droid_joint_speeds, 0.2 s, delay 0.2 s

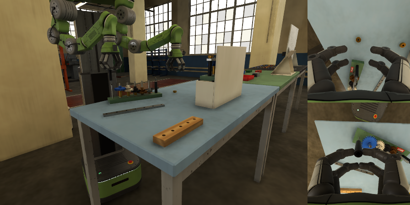R joints -29 -34 87 64 105 164 27, 387 -30 1042, 0 -2 -100, -31 95 -2, 13, tips 19 -15 131, 18 14 132, -18 7 128, -18 -7 128. L joints 33 -29 85 55 123 144 -86, 394 404 1005, 0 0 -100, 100 7 0, 50, tips 18 33 132, 18 -33 132, -18 -32 132, -18 33 131. Torso joints 809. Base. Camera 1320 -308 1118, -83 48 -27, 51 86 -3

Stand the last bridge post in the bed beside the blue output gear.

[0.00, 0.00, -0.06, 0.06, 0.02, -0.02, 0.02, 1.00, 0.000, 0.000, 0.000, 0.000, 0.000, 0.000, 0.000, 0.000, 0.000, 0.000, 0.000, 0.000, 0.00, 0.00, 0.00, 0.00, 0.00, 0.00, 0.00, 0.60, 0.000, 0.000, 0.000, 0.000, 0.000, 0.000, 0.000, 0.000, 0.000, 0.000, 0.000, 0.000, 0.000, 0.000, 0.000, 0.00]
